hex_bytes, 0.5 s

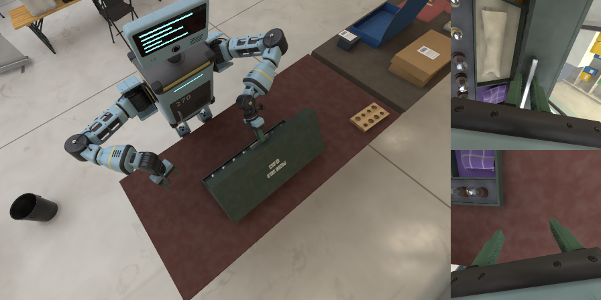R -357 1004 352, 19 98 -4, -61 9 -79, 80. L 99 948 535, 36 79 -49, 48 -61 -63, 15. Base. Camera 2036, -8 89 45, 100 9 0

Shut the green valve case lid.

80080080080080080046A7FE7967F17B27CE803DD4800800800
